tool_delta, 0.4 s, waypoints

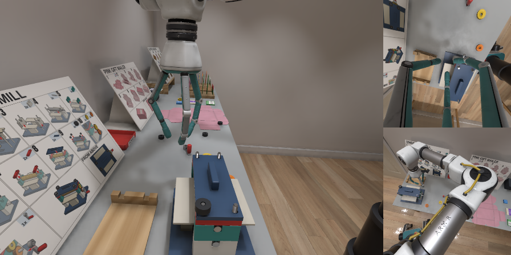R -20 193 416, 0 100 0, 97 0 -25, 38, tips 0 -25 199, 22 13 200, -22 12 199. Base. Camera 364, 2 38 92, 100 -5 0

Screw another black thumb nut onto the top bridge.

R603440499500500429500t500500500i499499500m500500500 B500500500
